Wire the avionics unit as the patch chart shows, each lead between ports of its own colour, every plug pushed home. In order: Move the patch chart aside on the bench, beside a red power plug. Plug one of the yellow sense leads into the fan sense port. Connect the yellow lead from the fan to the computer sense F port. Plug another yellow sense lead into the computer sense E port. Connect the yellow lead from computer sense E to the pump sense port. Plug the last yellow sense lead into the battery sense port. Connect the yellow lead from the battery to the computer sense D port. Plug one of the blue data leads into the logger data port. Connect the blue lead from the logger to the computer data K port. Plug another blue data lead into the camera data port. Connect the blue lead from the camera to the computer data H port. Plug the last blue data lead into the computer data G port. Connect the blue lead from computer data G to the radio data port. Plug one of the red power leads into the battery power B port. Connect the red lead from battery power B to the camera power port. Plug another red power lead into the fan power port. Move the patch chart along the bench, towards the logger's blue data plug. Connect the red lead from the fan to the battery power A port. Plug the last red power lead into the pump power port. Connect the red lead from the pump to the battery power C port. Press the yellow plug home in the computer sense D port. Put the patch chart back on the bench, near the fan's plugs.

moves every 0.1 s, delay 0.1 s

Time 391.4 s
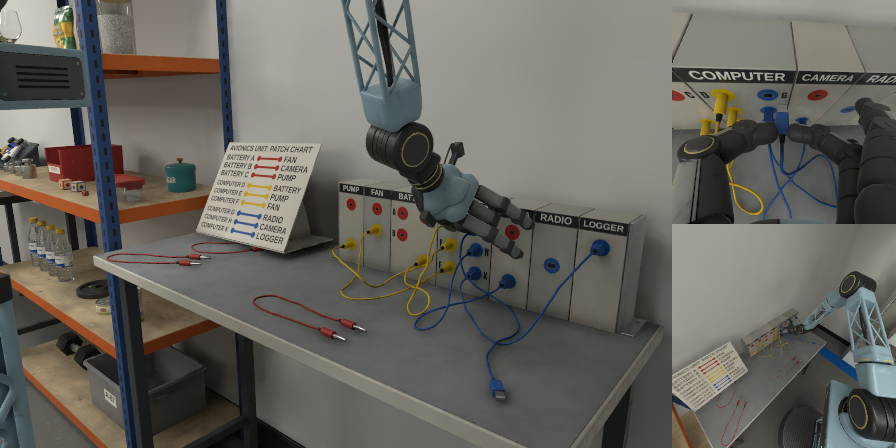C514 R562561498559564549567494426009t500481658i530595677m500513659r470595676e487411429

Rt500509496i500495502m500483490
R499500504t500508496i500498501m500485491r500498501
R497500509i500501499r500502499
R496500513r500504498
R495500513i500503498
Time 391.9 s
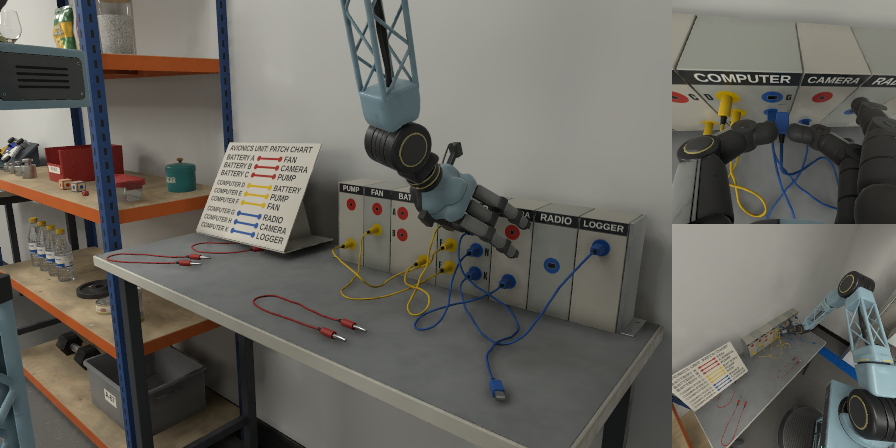C514 R561561500559564549567494426009t500481658i530591678m500513660r470590678e487411431

R497499510
R501499506
R503499503
R503500503i500501500r500502500
R502500503
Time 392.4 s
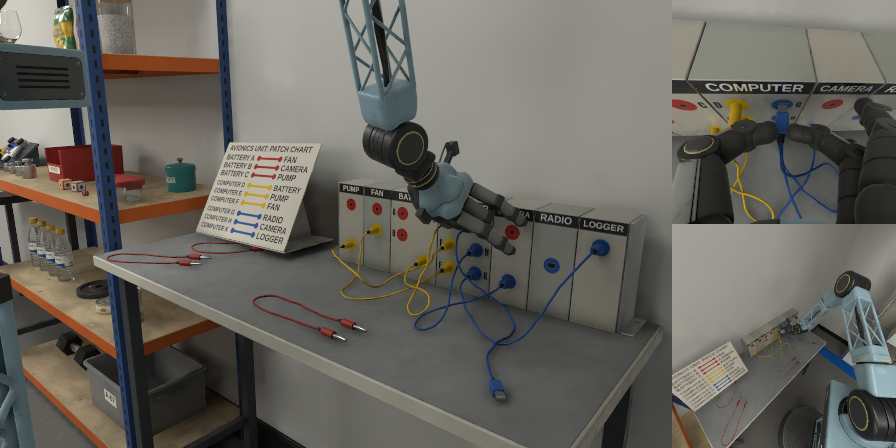C514 R561561504559564549567494426009t500481658i530594676m500513660r470593677e487411435

R502500503e501503498
R502500502
Rt500510495m500482489
Rt500512493m500479486r500500499
Rt500515492m500476484
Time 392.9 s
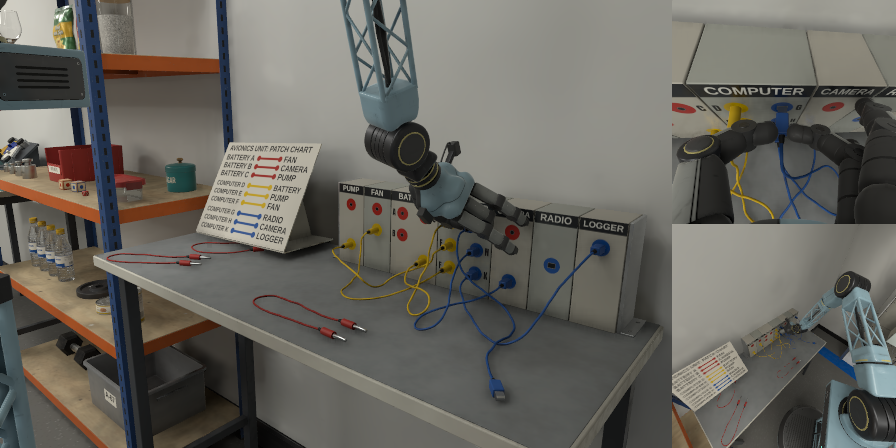C514 R562561505559564549567494426009t500481658i530594676m500513660r470595677e487412435

Rt500517490m500473480
R501500501504499496500t500519488m500470477
R501500501509498491500t500520488m500469477
R501501500512497488500
R502500501513496487500e509536468
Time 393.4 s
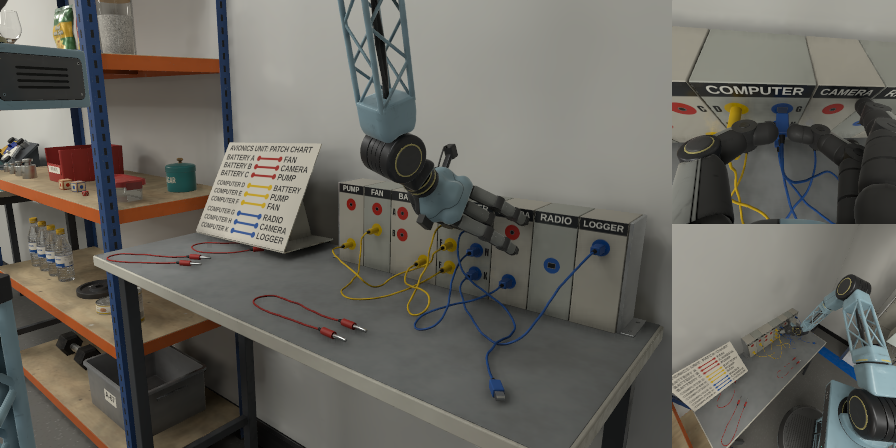C514 R562561505563556554568495427009t500481658i530594676m500514659r470595676e488415431

R502499502513496486500
R502499502514496486500
R502500502514496486500
R502500503514496487500e504546477
R503500505511497490500
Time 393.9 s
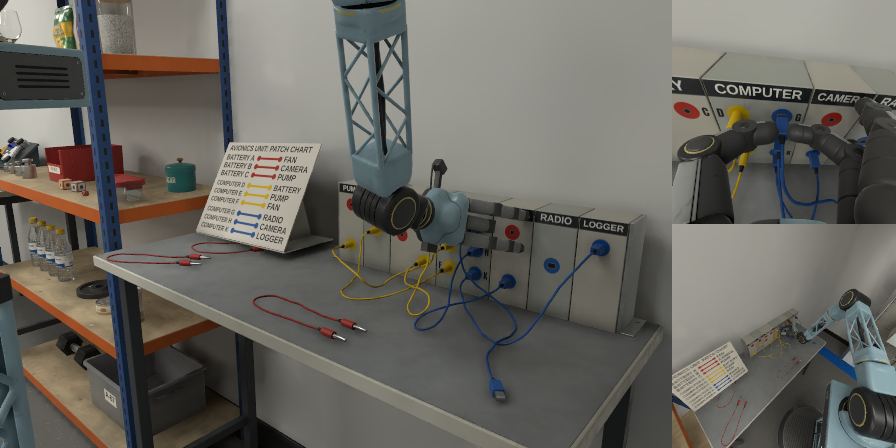C514 R563560505569527568571494430009t500482658i530594676m500514660r470595676e492434418

R505499507
R506499509
R507499510
R508501510
R509501511
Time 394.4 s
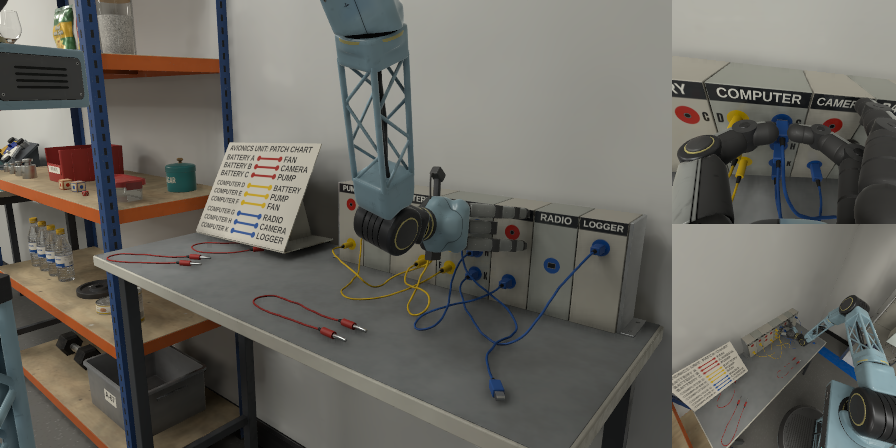C514 R564560506569518570572495431009t500482657i530595676m500514659r470595676e492443414

R508500510
hold
hold
R504500505
R501500502t500515491m500475484
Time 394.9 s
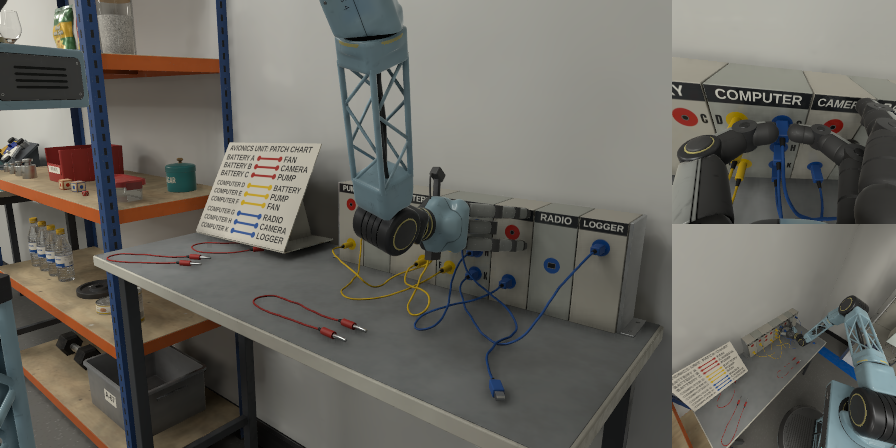C514 R564560507570517570571495430009t500482657i530595676m500514659r470595676e492443415

R501500502t500505497i500499500m500491495
R501500502t500499500i500501500m500499500
Ri500500501m500501500
Rt500499500i500499500
R501501502t500499500i500499500
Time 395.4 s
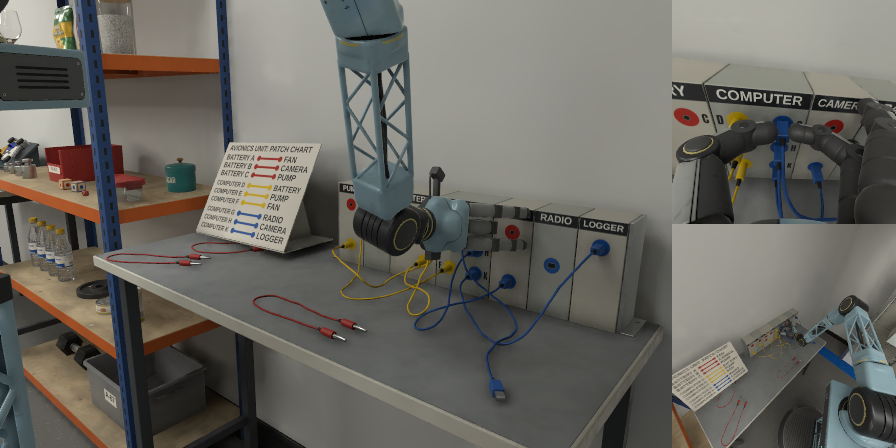C514 R564560507569517570572495430011t500481657i530597676m500515660r470595676e492443415

Rt500496500i500501499m500503500r500502499
Rt500494500m500505500
Rt500494500m500505500
Rt500495500m500502500
R498501501t500495501
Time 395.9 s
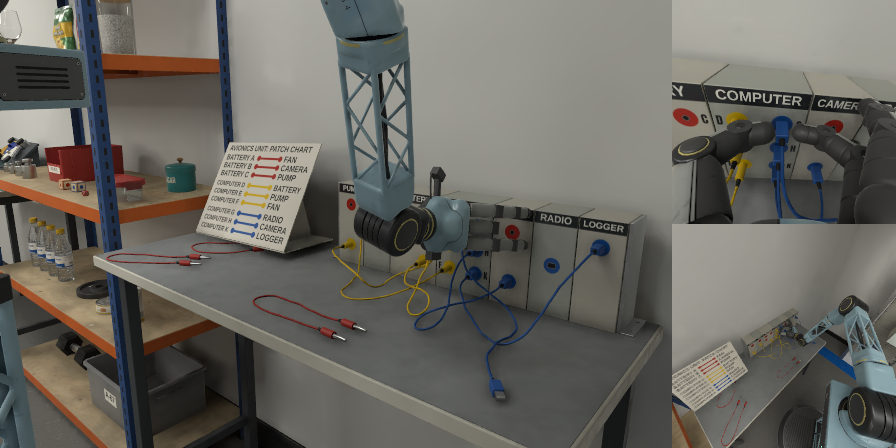C514 R564560507569517570572495431020t500477657i530597675m500520660r470596675e492443414

R490500497t500496501m500499500
R481499491499499501500
R474496487495500505500
R472492486490501509500t500500501i500503499m500501500r500504498
R472488486488501511500t500503500i500513493r500516492e491448503
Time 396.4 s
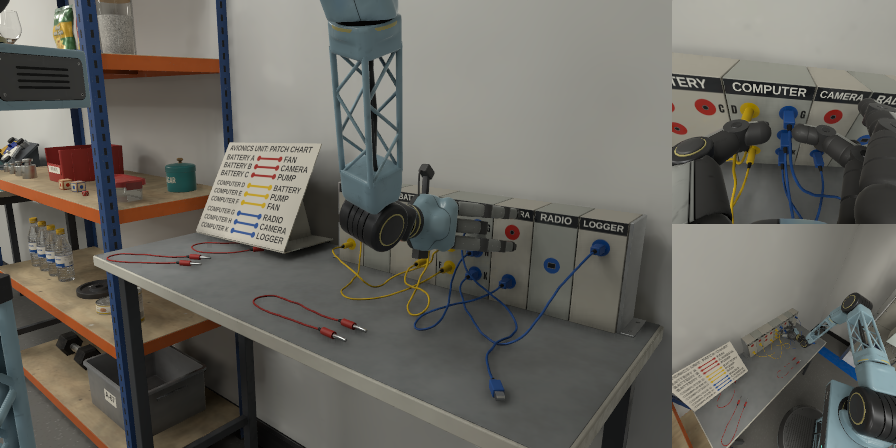C514 R558559504568521570572495431023t500473657i530597675m500519660r470597675e492439412

R474489487488500511500t500504500i500516490r500520489e489448504
R483493491492500508500i500516489r500516489e492466504
R494498497496500504500i500515489r500511491
R499501500i500511492r500505496
Rr500508493
